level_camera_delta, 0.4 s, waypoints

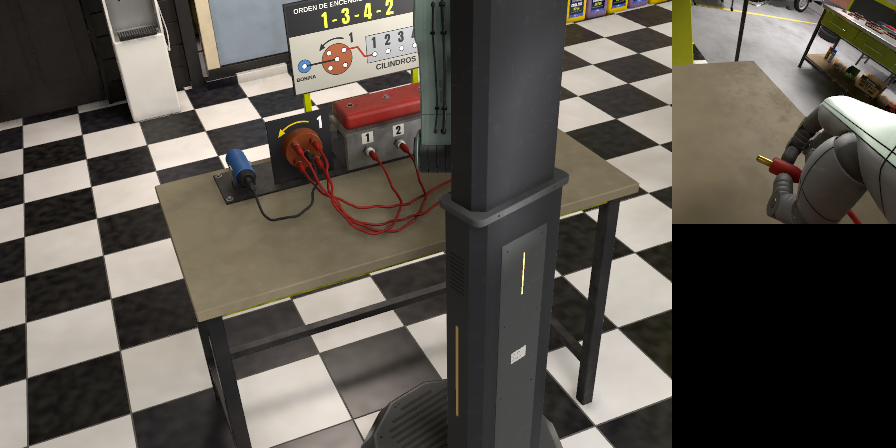R 348 1014 1767, 13 97 19, 79 1 -61, 3, tips 22 40 128, 25 71 131, 8 54 76, -14 51 68. Base. Camera 1074, -5 55 83, 100 9 0

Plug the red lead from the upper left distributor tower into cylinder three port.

R444491541498450508497t501509497i501491496m500500500r500500501
